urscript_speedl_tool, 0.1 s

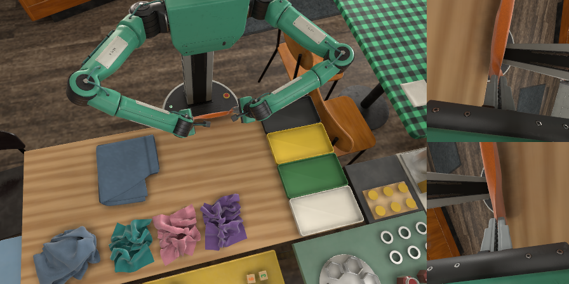R -63 1177 641, 12 80 59, 20 56 -80, 3. L 145 1174 693, -38 80 46, -20 -56 81, 3. Base. Camera 1293, 3 91 41, 100 -3 0

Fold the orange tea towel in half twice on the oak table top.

speedl(in_tool([0.011, 0.123, -0.018, 0.05, 0.04, 0.03]), a=5) # right
rq_move(247) # right
speedl(in_tool([0.007, -0.122, -0.019, -0.05, 0.00, -0.02]), a=5) # left
rq_move(247) # left
set_base([0.000, 0.000, 0.00])
